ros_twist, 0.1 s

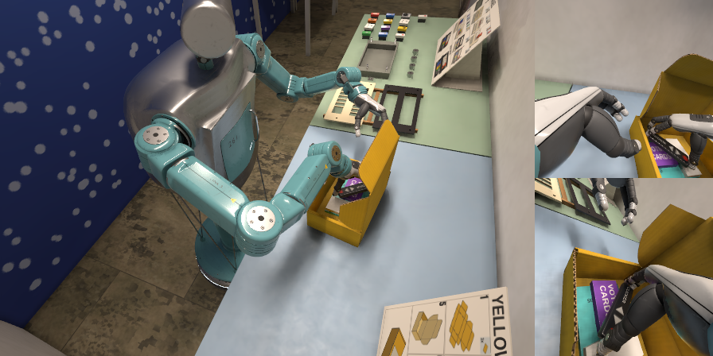R 515 24 830, 1 1 -100, 81 59 2, 96, tips 14 -15 122, 22 107 124, 4 107 124. L 517 180 915, 5 -85 -53, -100 -6 0, 50, tips 15 -14 124, 21 -79 126, 4 -79 125. Base. Camera 577 -598 1590, -33 57 -75, 91 39 -11

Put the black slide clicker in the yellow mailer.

right_twist: {linear: {x: 0.001, y: 0.001, z: -0.010}, angular: {x: 0.00, y: 0.00, z: 0.00}}
right_gripper: {position: 0.093}
right_thumb: {thumb_x: 0.000, thumb_y: 0.000, thumb_z: 0.000}
right_index: {index_x: 0.000, index_y: 0.000, index_z: 0.000}
right_middle: {middle_x: 0.000, middle_y: 0.000, middle_z: 0.000}
left_twist: {linear: {x: 0.000, y: 0.000, z: 0.000}, angular: {x: 0.00, y: 0.00, z: 0.00}}
left_gripper: {position: 0.049}
left_thumb: {thumb_x: 0.000, thumb_y: 0.000, thumb_z: 0.000}
left_index: {index_x: 0.000, index_y: 0.000, index_z: 0.000}
left_middle: {middle_x: 0.000, middle_y: 0.000, middle_z: 0.000}
cmd_vel: {linear: {x: 0.000, y: 0.000}, angular: {z: 0.00}}
